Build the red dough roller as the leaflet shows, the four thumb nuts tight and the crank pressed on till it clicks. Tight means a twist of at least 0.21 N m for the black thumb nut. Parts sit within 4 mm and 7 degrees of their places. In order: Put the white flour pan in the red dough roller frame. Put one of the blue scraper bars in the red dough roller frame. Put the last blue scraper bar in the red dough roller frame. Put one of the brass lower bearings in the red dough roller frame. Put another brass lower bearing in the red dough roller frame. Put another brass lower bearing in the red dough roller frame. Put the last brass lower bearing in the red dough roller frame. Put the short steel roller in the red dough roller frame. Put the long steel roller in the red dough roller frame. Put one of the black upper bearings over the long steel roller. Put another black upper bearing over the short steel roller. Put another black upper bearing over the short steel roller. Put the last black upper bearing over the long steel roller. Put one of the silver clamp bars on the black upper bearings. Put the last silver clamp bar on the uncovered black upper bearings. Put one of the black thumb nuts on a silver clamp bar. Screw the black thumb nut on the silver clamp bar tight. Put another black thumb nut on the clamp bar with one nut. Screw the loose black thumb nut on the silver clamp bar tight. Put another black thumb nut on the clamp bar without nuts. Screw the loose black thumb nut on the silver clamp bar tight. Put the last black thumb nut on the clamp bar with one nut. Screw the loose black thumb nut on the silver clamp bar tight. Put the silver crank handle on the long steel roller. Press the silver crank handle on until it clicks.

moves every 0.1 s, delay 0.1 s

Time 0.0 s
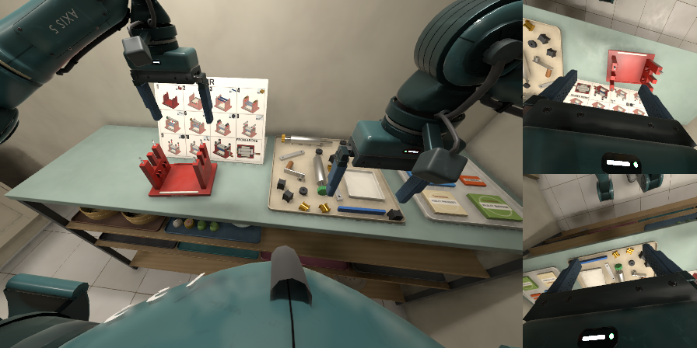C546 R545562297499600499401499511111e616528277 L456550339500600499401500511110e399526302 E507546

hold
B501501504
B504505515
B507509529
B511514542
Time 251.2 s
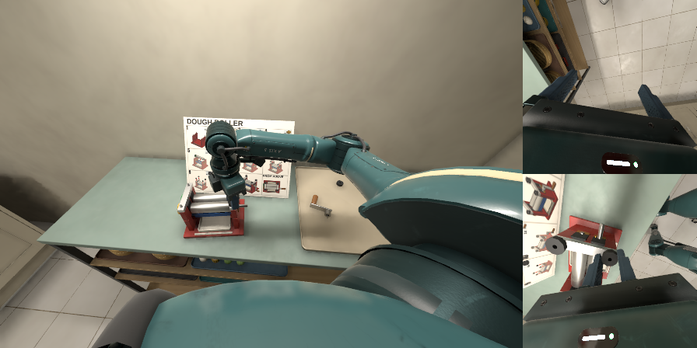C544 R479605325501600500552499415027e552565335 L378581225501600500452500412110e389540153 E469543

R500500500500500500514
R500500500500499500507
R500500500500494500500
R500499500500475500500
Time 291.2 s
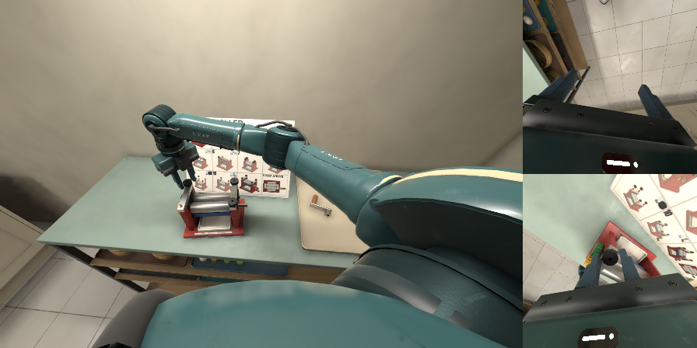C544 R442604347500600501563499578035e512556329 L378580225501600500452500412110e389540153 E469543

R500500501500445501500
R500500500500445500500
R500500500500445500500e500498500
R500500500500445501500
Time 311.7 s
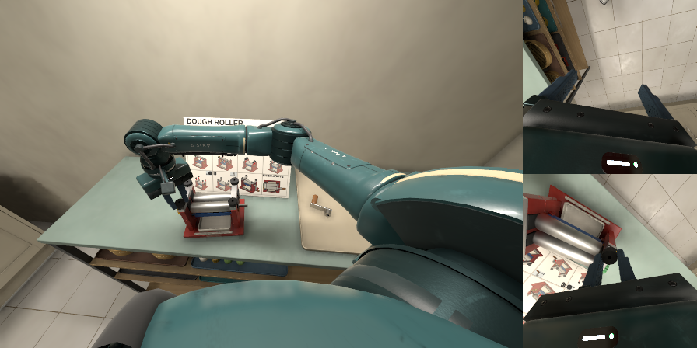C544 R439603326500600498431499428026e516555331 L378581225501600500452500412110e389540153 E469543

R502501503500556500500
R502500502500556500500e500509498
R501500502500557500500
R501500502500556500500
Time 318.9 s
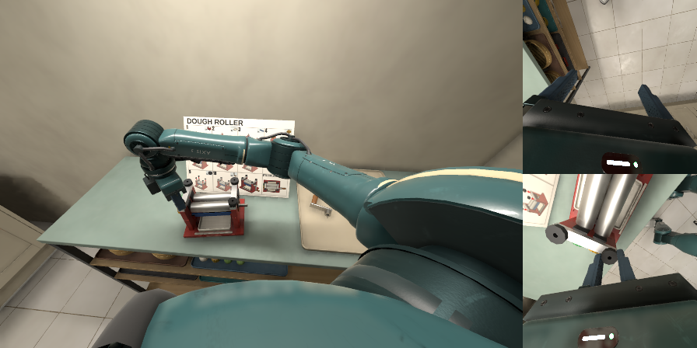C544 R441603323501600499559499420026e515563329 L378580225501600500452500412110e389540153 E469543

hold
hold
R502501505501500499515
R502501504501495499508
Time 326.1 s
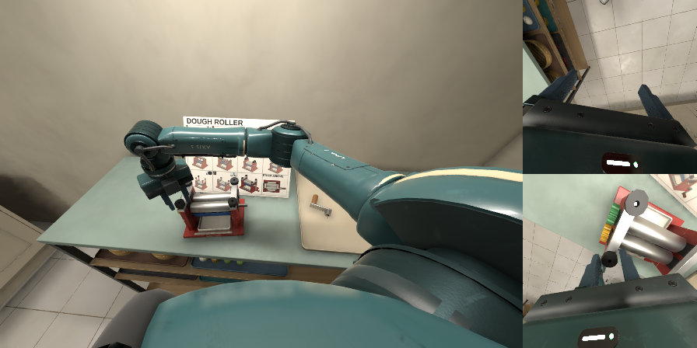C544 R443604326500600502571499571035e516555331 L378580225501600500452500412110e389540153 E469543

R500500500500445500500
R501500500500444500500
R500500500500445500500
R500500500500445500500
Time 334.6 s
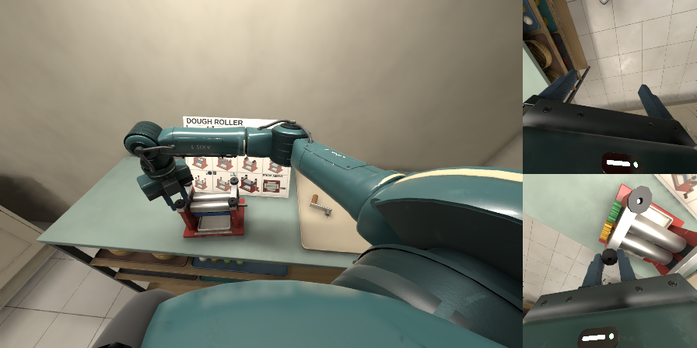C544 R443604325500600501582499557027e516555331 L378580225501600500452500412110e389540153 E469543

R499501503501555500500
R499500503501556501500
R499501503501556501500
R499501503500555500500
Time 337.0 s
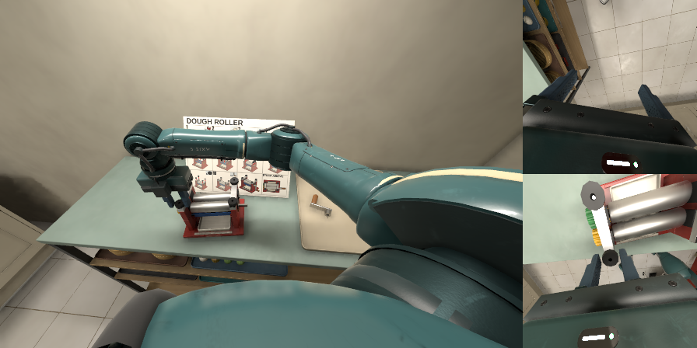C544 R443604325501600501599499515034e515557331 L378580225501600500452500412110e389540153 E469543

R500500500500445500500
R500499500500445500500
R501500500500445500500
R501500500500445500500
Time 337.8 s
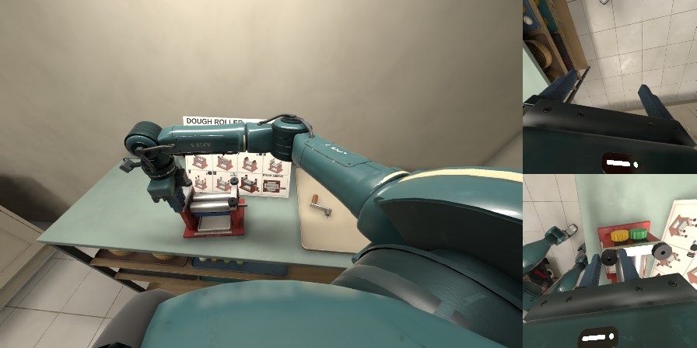C544 R442604327499600501485499599034e516552332 L378580225501600500452500412110e389540153 E469543

R500500501500445500500
R500500500500445500500
R500500500500445499500
R499500500500445500500
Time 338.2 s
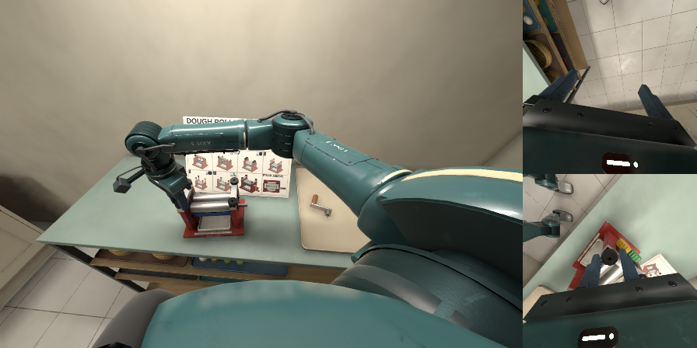C544 R440604328498600500411499545034e516550332 L378580225501600500452500412110e389540153 E469543

R499499500500445500500
R500500500500444500500
R500500500500445500500
R500500500500449500466
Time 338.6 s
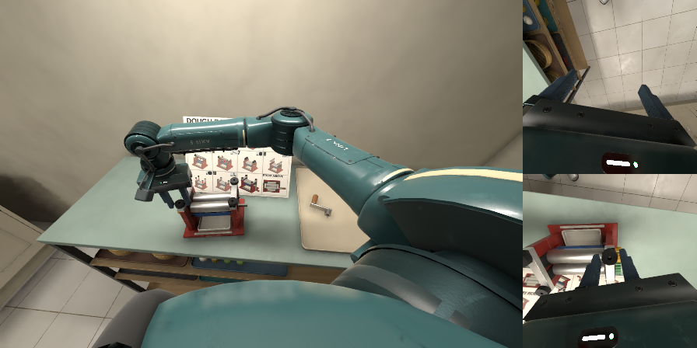C544 R439604326499600499407499464034e516548332 L378580225501600500452500412110e389540153 E469543

R500500500500469500500
R500500501500494500500
R500500501500523500500
R500500501500545500500
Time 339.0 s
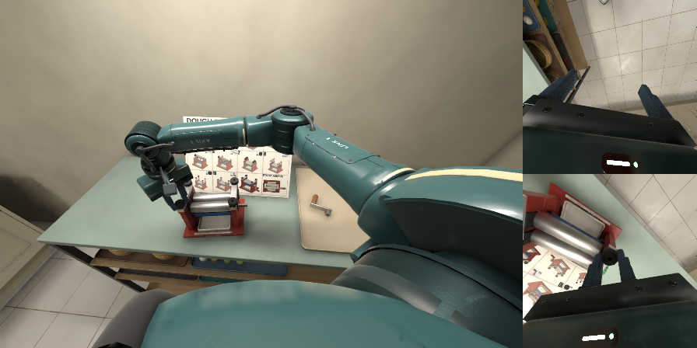C544 R439604325500600499433499425027e516547333 L378580225501600500452500412110e389540153 E469543

R500500501500554500500e499506499
R500500501500555500500
R500500501500555500500
R500500501500556500500
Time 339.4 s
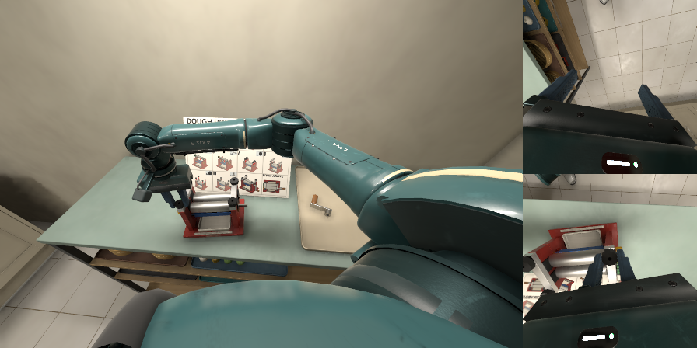C544 R439604327499600499400499491026e516549332 L378580225501600500452500412110e389540153 E469543

R499500500500556500500
R499500500500555500500
R499500500500555500500
R499500500500555500500
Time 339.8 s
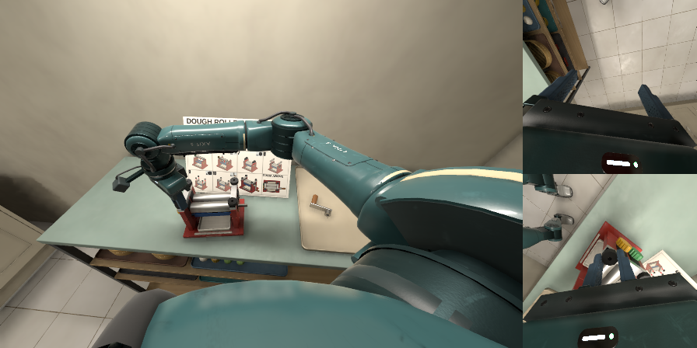C544 R441604328499600500427499568026e516551332 L378580225501600500452500412110e389540153 E469543

R499500501500555501500
R498501501500556501500
R498501501500556501500
R498501501500554501500
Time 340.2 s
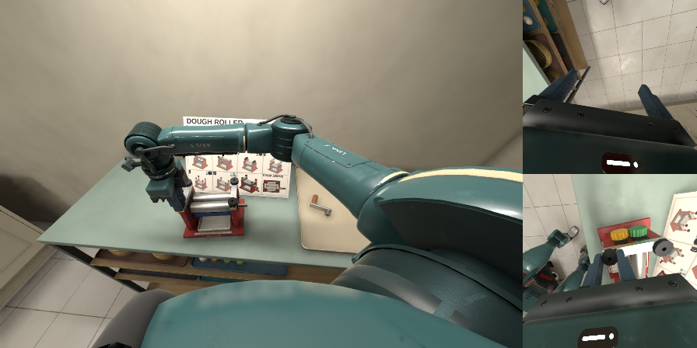C544 R442604327499600501491499600026e516553332 L378580225501600500452500412110e389540153 E469543

R499501501500547501500
R499500501500539501500
R499500502500535501500e500506499
R499500502500535501500
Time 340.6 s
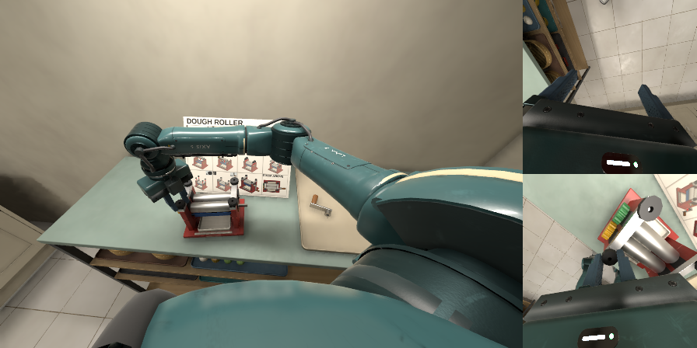C544 R443604326500600501562499579026e516554331 L378580225501600500452500412110e389540153 E469543

R499500502501535501500
R499501502501534501500
R499501502501535501500
R499501503500535501500
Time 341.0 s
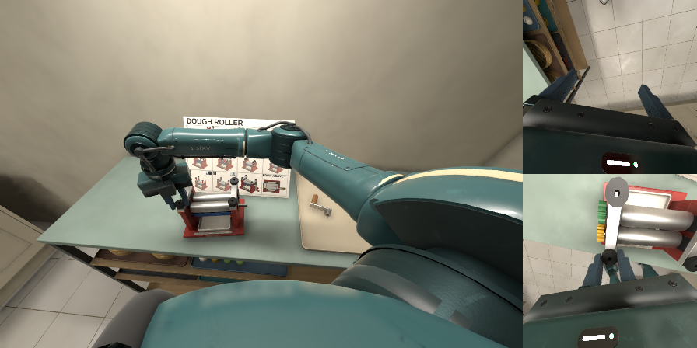C544 R443604325501600501595499531026e515556331 L378580225501600500452500412110e389540153 E469543

R500501503500534501500
R500501503501535501500
R500501503501535500500
R499501502501535500500
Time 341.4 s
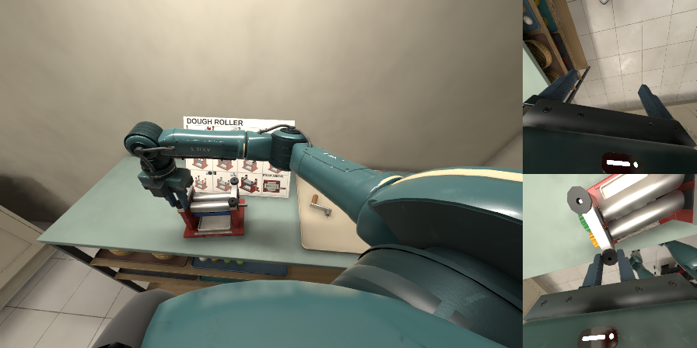C544 R442604324501600501599499486026e515558330 L378580225501600500452500412110e389540153 E469543

R500500503501534500500
R500500503501534500500
R500500502501535500500
R500500502501533500500e500508497
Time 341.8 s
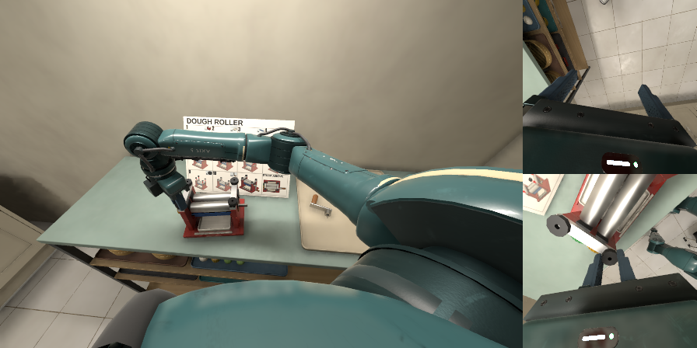C544 R441604323501600500575499434026e515560330 L378580225501600500452500412110e389540153 E469543

R500500502501520500500
R501500502501508500500
hold
R500500500500499500500
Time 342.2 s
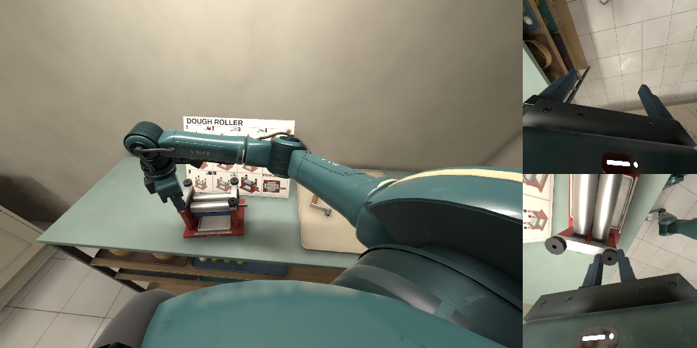C544 R440604323501600499551499414026e515562329 L378580225501600500452500412110e389540153 E469543

hold
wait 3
R500500500500499500514
R500500500500500500508
hold
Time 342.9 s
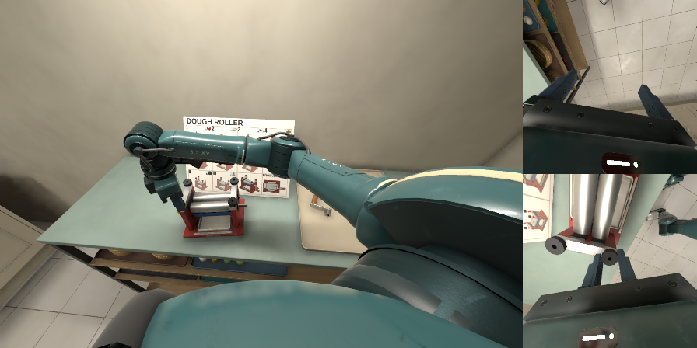C544 R440604323502600499551499414032e515562329 L378580225501600500452500412110e389540153 E469543

R500500500
R500500500500491500500
R500500500500470500500
R500500500500453500500
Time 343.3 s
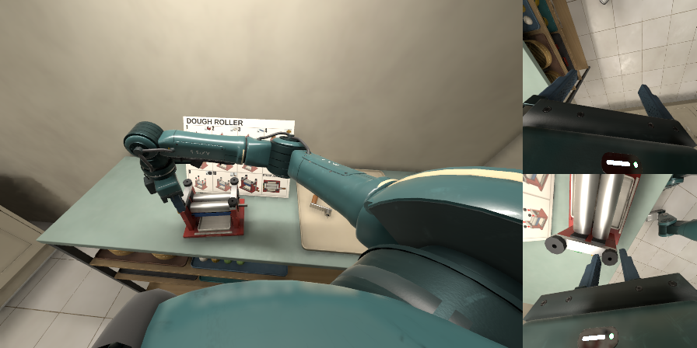C544 R441604323501600499553499415034e515562329 L378580225501600500452500412110e389540153 E469543

R500500500500446500500
R500500500500446501500
R500500500499445501500
R500500501500454500500
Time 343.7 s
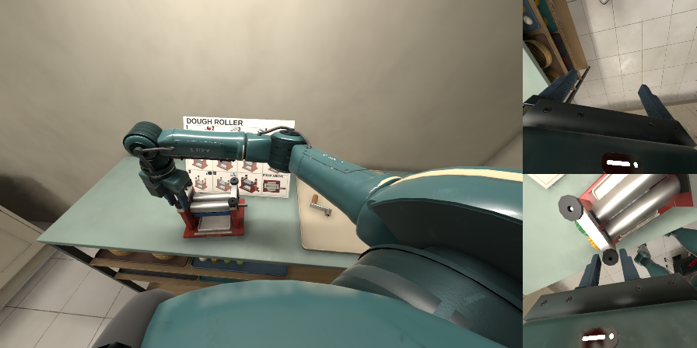C544 R442604324501600501595499469034e515559330 L378580225501600500452500412110e389540153 E469543

R500500501500475500500
R500500500500493500500
hold
R500500500500500500466
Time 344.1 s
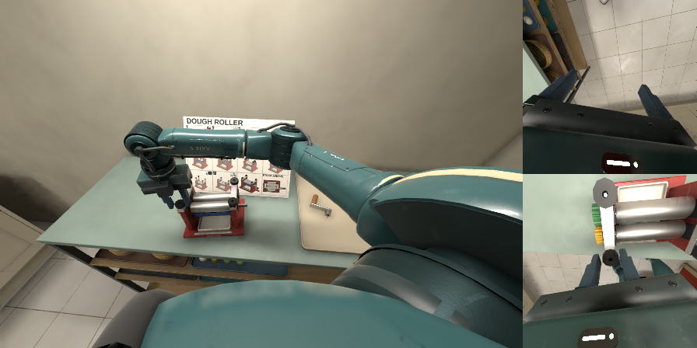C544 R443604324501600501598499521034e515557331 L378580225501600500452500412110e389540153 E469543

hold
hold
hold
hold
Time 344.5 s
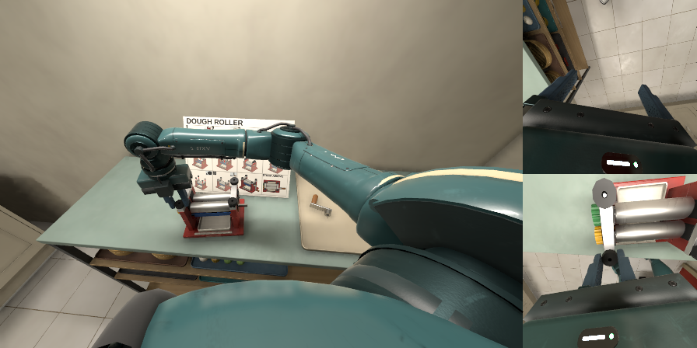C544 R443604325501600501598499521027e515557331 L378580225501600500452500412110e389540153 E469543

hold
R499500500500509500500
R499500500500517500500
R499500499500520500500
R499500499500520500500
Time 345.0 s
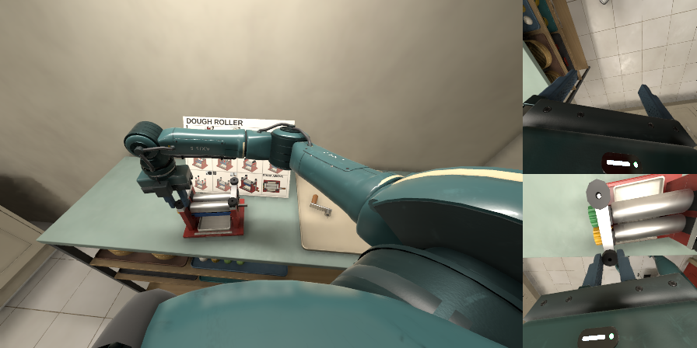C544 R443604324501600500599499513026e515557330 L378580225501600500452500412110e389540153 E469543

R499500499500513500500
hold
hold
R499500499500502500515
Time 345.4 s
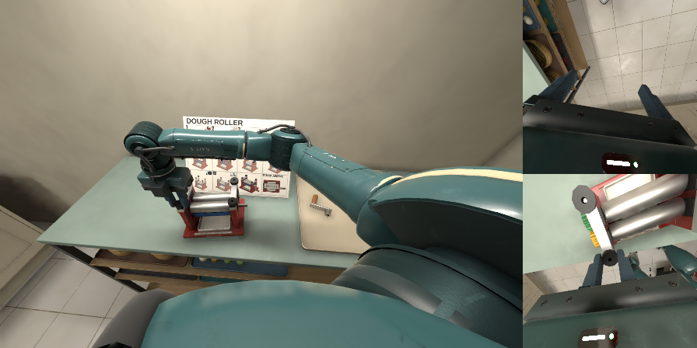C544 R442604324501600500600499493026e515558330 L378580225501600500452500412110e389540153 E469543

R499500499500502500511
hold
hold
R500498500
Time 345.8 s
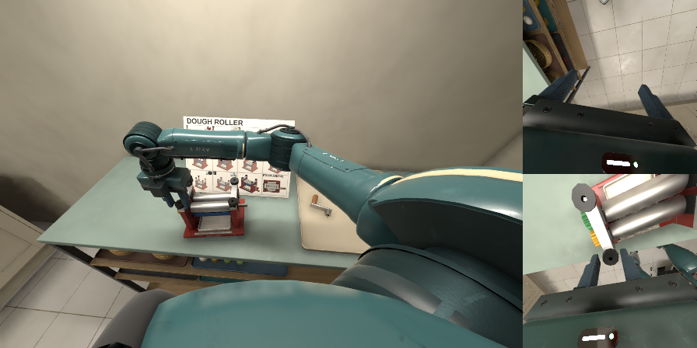C544 R442604324501600501600499492038e515558330 L378580225501600500452500412110e389540153 E469543

R501485500500499500500
R504472501500497500500
R520469504500487500500e517482511
R537475506500475500497e536480517
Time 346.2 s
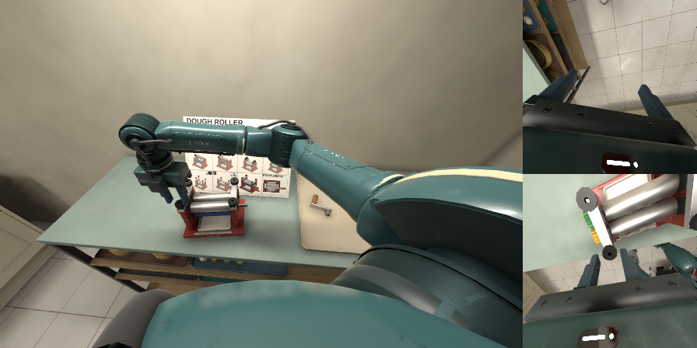C544 R443600324501600500600499493037e515555331 L378580225501600500452500412110e389540153 E469543

R549488507500468500507
R552500507500466500500
R552509506499466499500
R552513506499466499500
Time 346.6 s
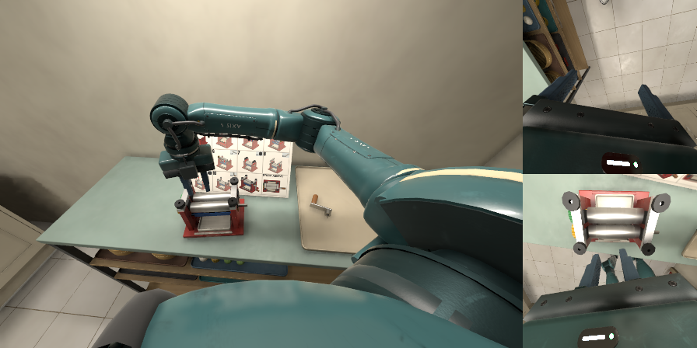C544 R462592328500600502593500536035e534550337 L378580225501600500452500412110e389540153 E469543

R551515505500465499500
R550515505500465499500
R550516506500466499500
R551516506500466500500
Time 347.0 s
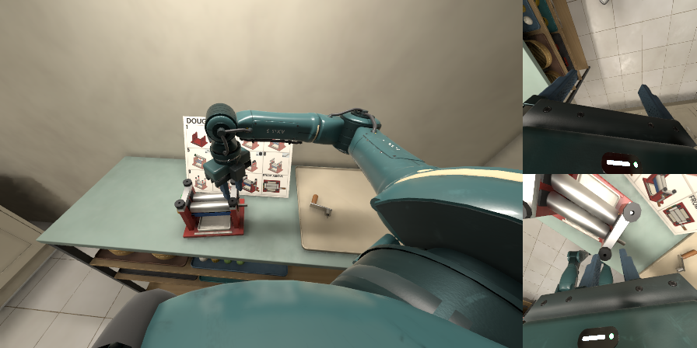C544 R485598331500600502563499578035e557552338 L378580225501600500452500412110e389540153 E469543

R550516505500466500500
R549516505500466500500
R549516505499466499500
R550515506500466499500
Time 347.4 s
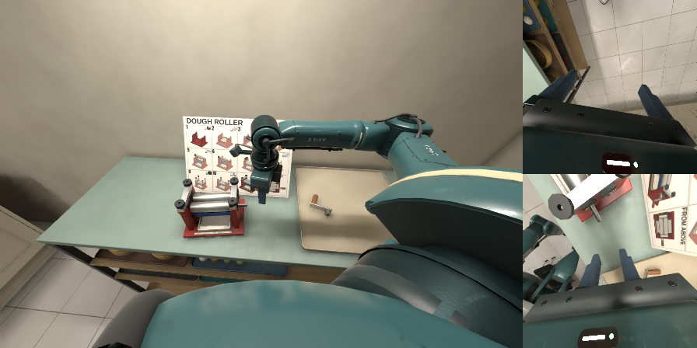C544 R506605334499600502516499599035e580552331 L378580225501600500452500412110e389540153 E469543

R550515507500466500500
R550516507500465500500
R549516507500465500500
R549516507500466500500
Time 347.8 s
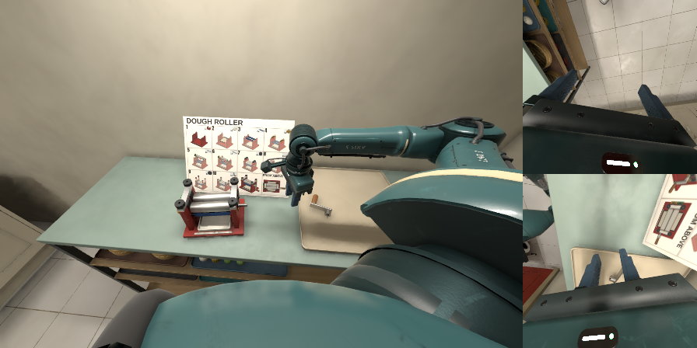C544 R525611337499600501471499596035e599547318 L378580225501600500452500412110e389540153 E469543

R550517507500466500500
R550518507500466499500
R546520506500468499500
R540522505500472500500
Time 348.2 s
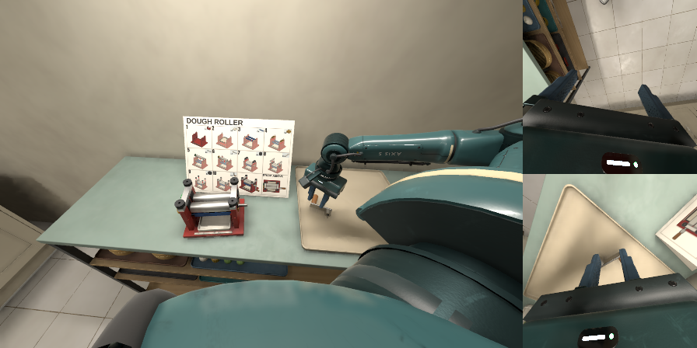C544 R548619341498600500423499564035e611540305 L378580225501600500452500412110e389540153 E469543

R527520503500481500500
R513516502500491500500
R504509501500497499500
R501503500500499499500
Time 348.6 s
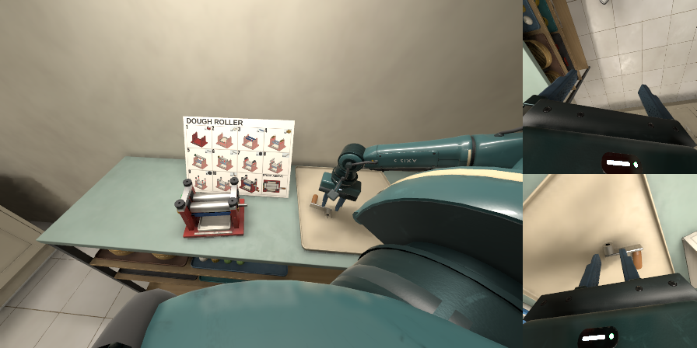C544 R560628342498600499408499539034e614537300 L378580225501600500452500412110e389540153 E469543

hold
hold
R499505497
R498511494500501501500
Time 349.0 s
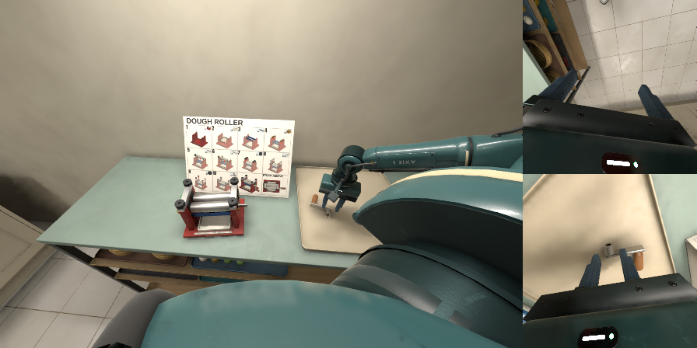C544 R560629342499600499408499538034e614538300 L378580225501600500452500412110e389540153 E469543

R498515495
R499516498
R501515501
R502511503
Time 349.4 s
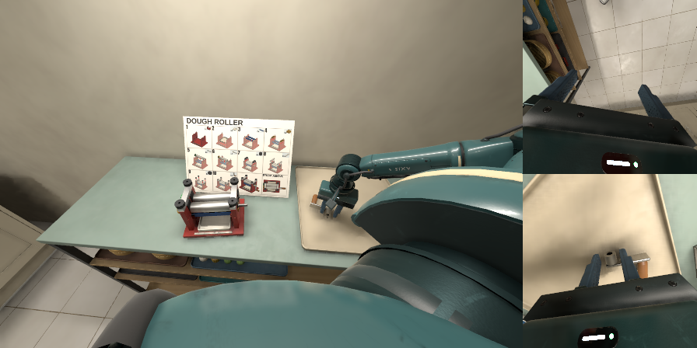C544 R560635341498600499408499539034e613539302 L378580225501600500452500412110e389540153 E469543

R502506503
hold
hold
R500500500500500500466
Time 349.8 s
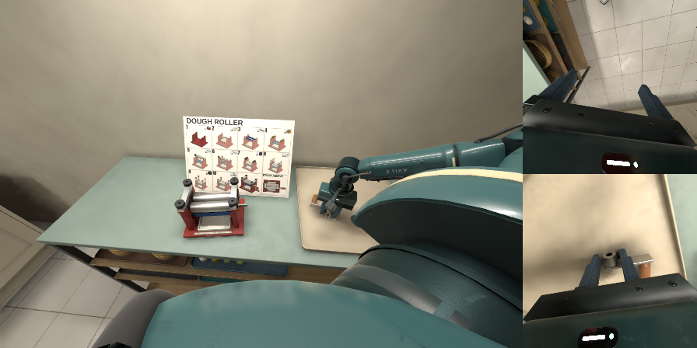C544 R560638342498600499408499539034e612540303 L378580225501600500452500412110e389540153 E469543

hold
hold
hold
hold
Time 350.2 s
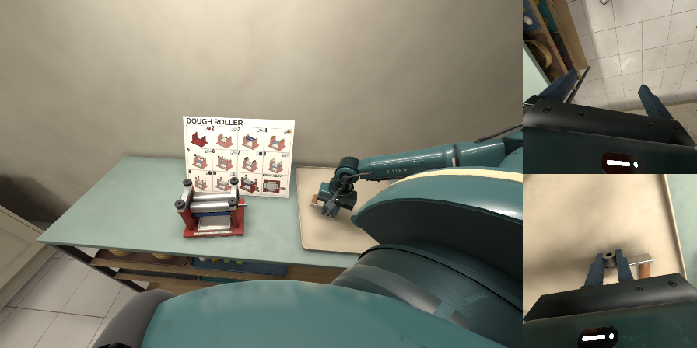C544 R560638342498600499408499539022e612540303 L378580225501600500452500412110e389540153 E469543

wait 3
R499486500
R497471499500501500500
R486462499500506500500
R472462499500513500500
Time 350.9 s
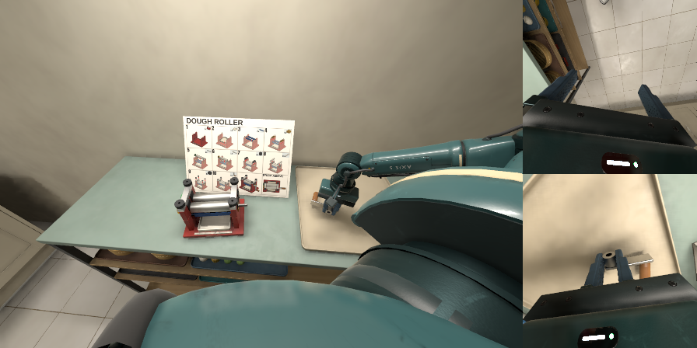C544 R560632341498600499408499540022e613538301 L378580225501600500452500412110e389540153 E469543

R457470498500520500500
R447480497500525500500
R442485496500527500500e471520537
R440487496500528500500
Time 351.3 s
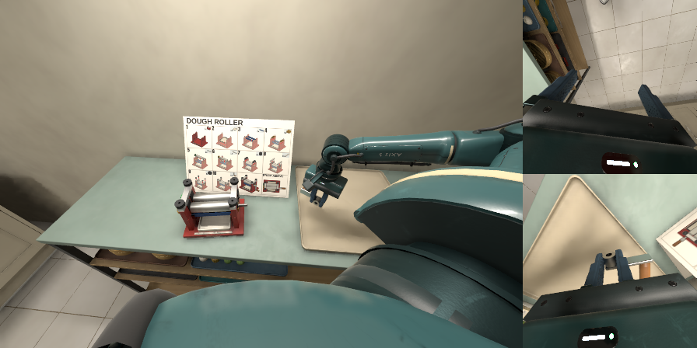C544 R546619341498600500420499560022e609542308 L378580225501600500452500412110e389540153 E469543

R440488496500528500500
R440489495500528500500
R440489495501528500500
R441491494501527500500
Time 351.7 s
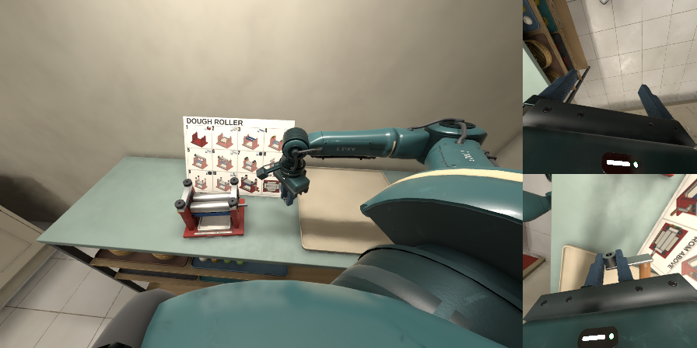C544 R518613339499600500456500590022e591551324 L378580225501600500452500412110e389540153 E469543

R448501495500524500500e451511521
R459511497500520501500
R477517499500512501500
R493518500
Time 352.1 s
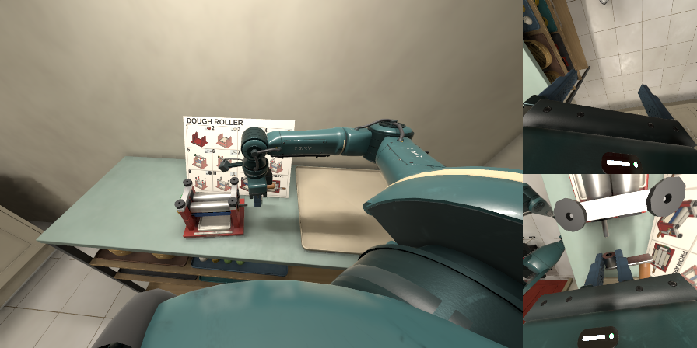C544 R496613336500600501490499600022e570556334 L378580225501600500452500412110e389540153 E469543

R501511500
hold
R500500500
hold
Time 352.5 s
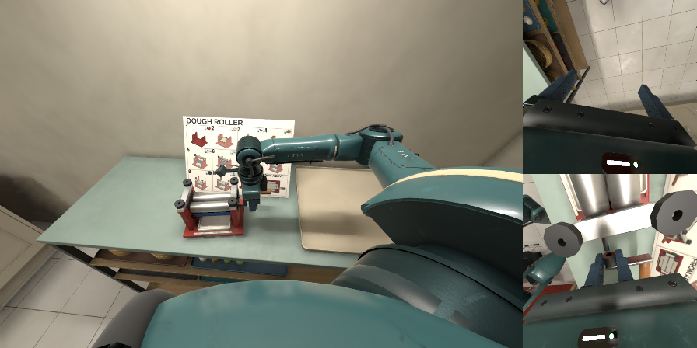C544 R494618336499600500494500600022e568559334 L378580225501600500452500412110e389540153 E469543

hold
R499499500
R498499500501500500500
R497499500
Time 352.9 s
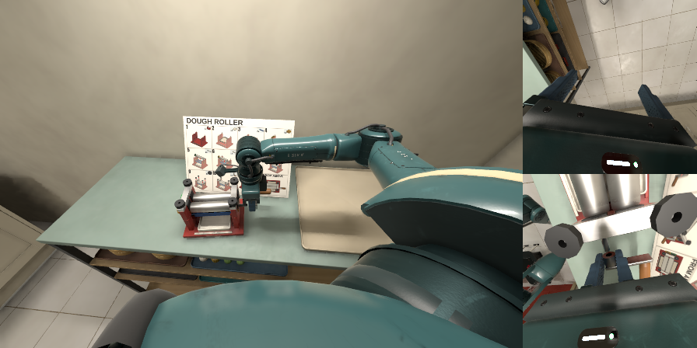C544 R494618336499600501494499600022e568559334 L378580225501600500452500412110e389540153 E469543

R497500500
R498500500
hold
hold
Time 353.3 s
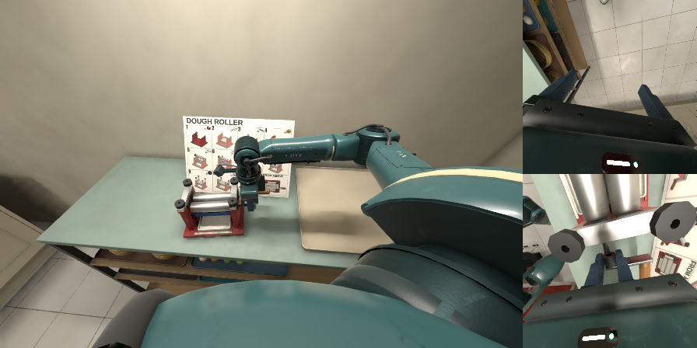C544 R493618336499600501494499600022e566559334 L378580225501600500452500412110e389540153 E469543

R500499500
R499498499500500501500
R499497499499500502500
R498498499
R496499500500500501500
R494500501
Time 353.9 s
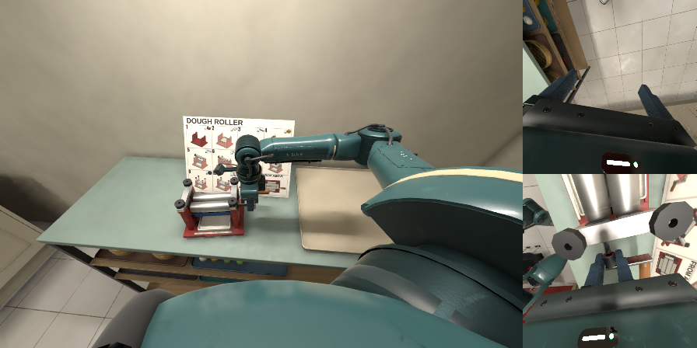C544 R492617336497600500494500600022e567559334 L378580225501600500452500412110e389540153 E469543

R494500500
R495500500
R495499500
R494499500
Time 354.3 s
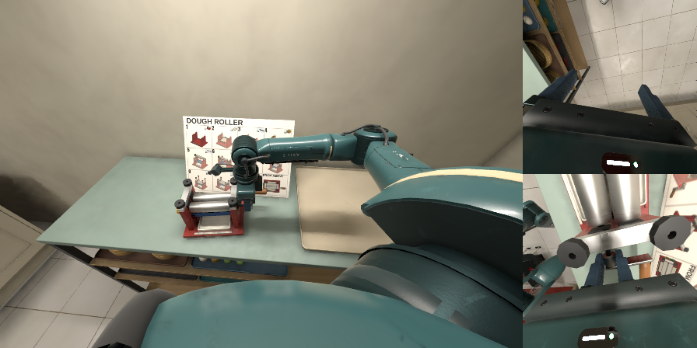C544 R490618336497600500494500600022e565559334 L378580225501600500452500412110e389540153 E469543

R494499500
R495500499
R496500499
R496499500
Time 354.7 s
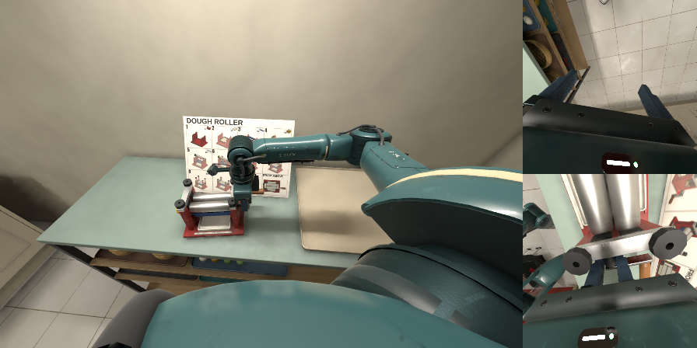C544 R488618336497600500494499600022e563560335 L378580225501600500452500412110e389540153 E469543

R495499500
hold
R500500500500500500500
R500499500500500501500
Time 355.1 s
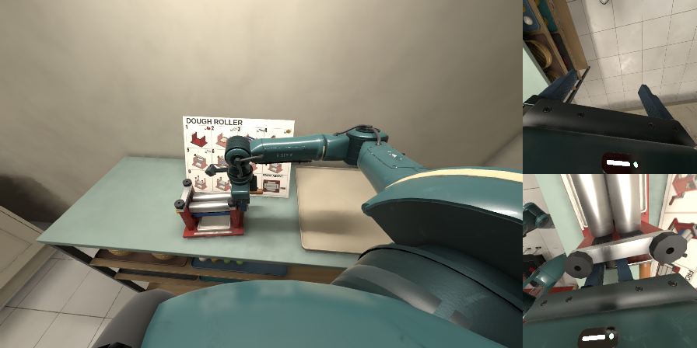C544 R487618336498600500494500600022e561560335 L378580225501600500452500412110e388540153 E469543

hold
hold
hold
hold
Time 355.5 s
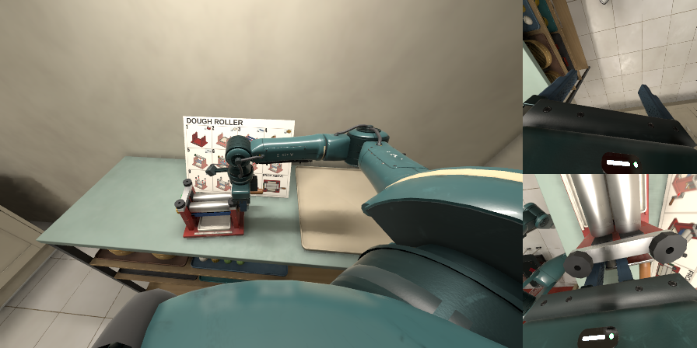C544 R487618336497600500494500600022e562560335 L378580225501600500452500412110e389540153 E469543

hold
R500499500
R501499500
R502499500
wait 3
R500499500500500501515
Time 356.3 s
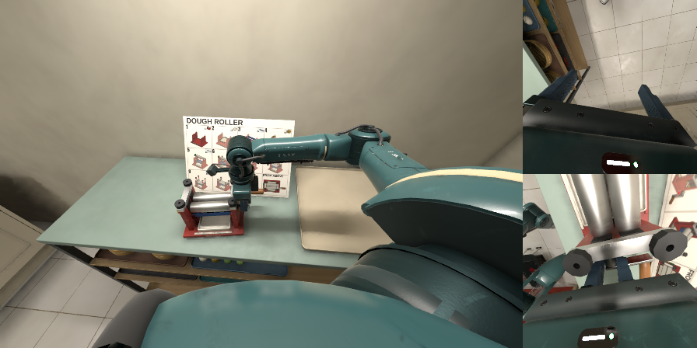C544 R487618336497600500494500600022e562560335 L378580225501600500452500412110e389540153 E469543

R500499500500500501508
R500500500
hold
R500494500
